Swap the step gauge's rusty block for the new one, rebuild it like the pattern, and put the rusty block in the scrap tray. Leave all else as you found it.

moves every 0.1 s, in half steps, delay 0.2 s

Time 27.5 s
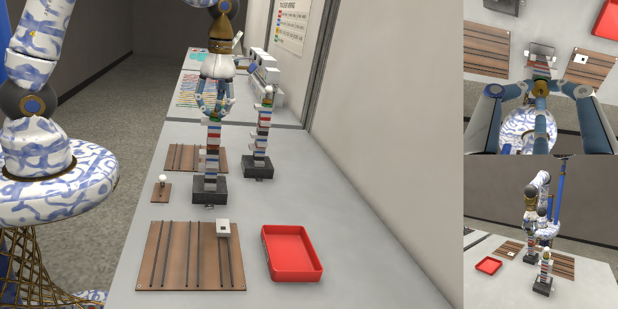C525 R495562442500600500510500400022t500480645i516510645m484509645e417478432

R498496501500378500500
R498496501500378500500i476481482
R498496501497378499500
R498496501497378499500
R498496501498378501500
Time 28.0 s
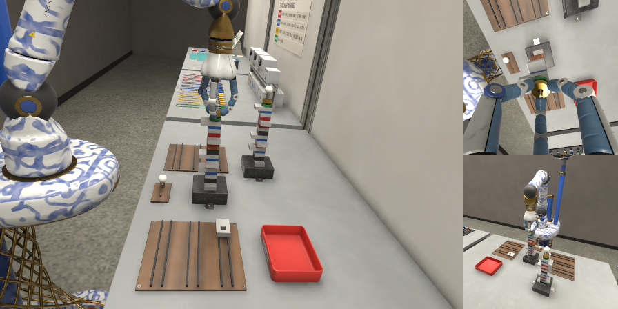C525 R495562442500600500593500464022t500480645i516510645m484509645e417477429

R498496501498378501500
R498496501500378500500
R498496501500380500500
R498496501498380501500
R496496502498378501500
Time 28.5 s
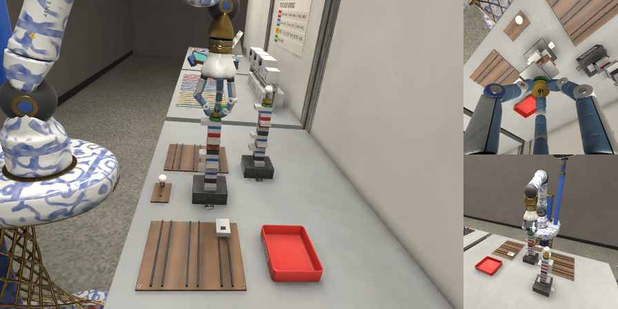C525 R495562443501600500573499568022t500480645i516510645m484509645e418477426

R497496499498378501500
R497496499498378501500e497500499
R497496499498378501500
R497496499500378500500
R497496499500378500500i476480482
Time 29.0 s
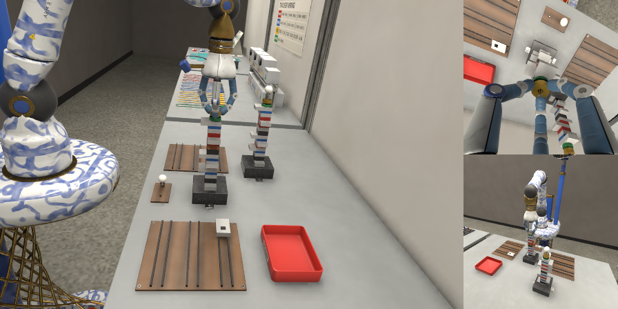C525 R495562443500600500482500598022t500480645i516510645m484509645e418477425

R498496501500380500500
R500496500498384501500
R499496498499396498500
R499496498499434498500
Ri475481481m524485483
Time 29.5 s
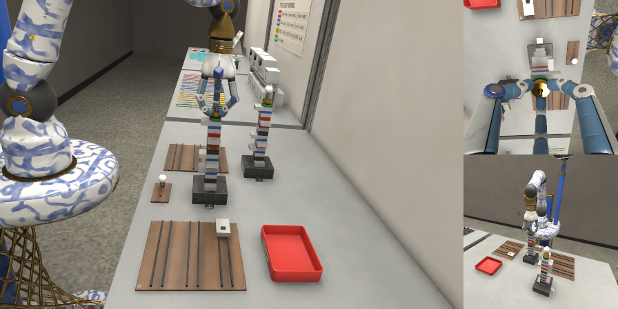C525 R495562443500600500403500522022t500480645i517509645m485510645e418477423

R500496500500496500500
Rt500516493i481484487m518489489
Rt500514493i483486488m516490490
hold
Rt500515493
R501498497t500508497i491492495m508495496
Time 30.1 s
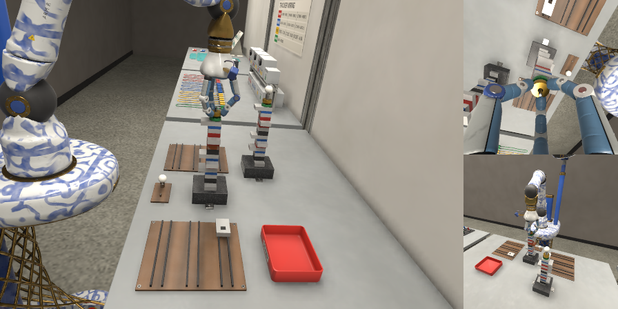C525 R494561443500600499401500511023t500479645i518509645m485509645e418477423

R501498497503500501500t500501500i499500500m501500500
R501500497503526501500t500499500i501500500m499500500
R501500497501570502500t500498500i501500500m499500500
R499500498501604502500i502500499m499500499
R500500500501618502500t500497500i502502500m499500499
R500500500500620500500i503502500m498500499
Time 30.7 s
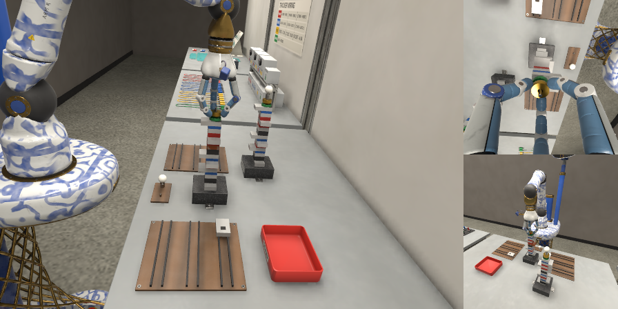C525 R494561443500600501421499561029t500477646i520510645m482512646e418477423

R500500500500620500500m498500499
R500500500501622502500
R500500500501622502500i501501500m497501500
R500500500501622502500t500499500i502502500m497502501
R499498498500622500500t500498501i502502501m497502502
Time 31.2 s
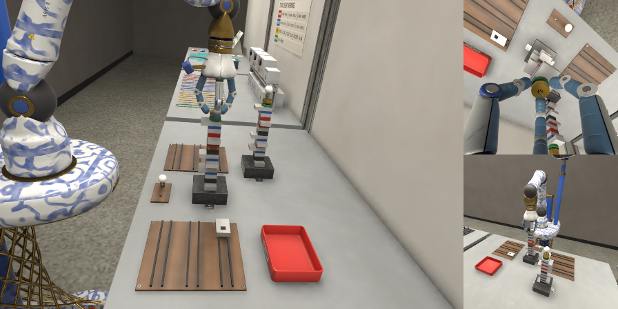C525 R495562443500600501508499600034t500474646i522511645m479512645e418477425

R500498500500620500500
R500500500501620502500i501501501m498501501
R500500500501622502500t500499500
R500500500500622500500e497500515
R500498500500622500500
